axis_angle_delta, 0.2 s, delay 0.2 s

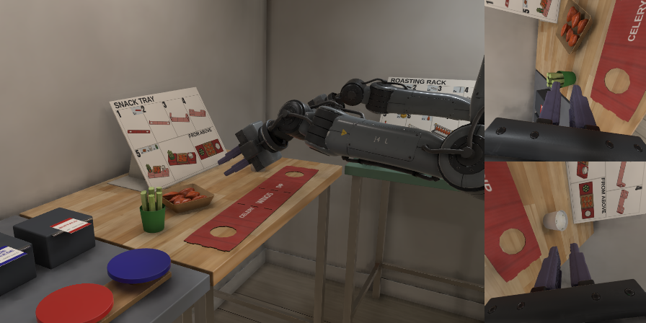R 610 -245 168, 82 0 -58, 58 0 82, 18. L 580 248 170, 82 0 -57, -57 0 -82, 18. Base. Camera 69 1076 461, 48 -83 -28, -87 -50 -1

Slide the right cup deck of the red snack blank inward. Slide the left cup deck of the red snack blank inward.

right position: 0.0 0.0 -3.8
left position: 0.0 0.0 -3.7
base: 0.0 0.0 0.0
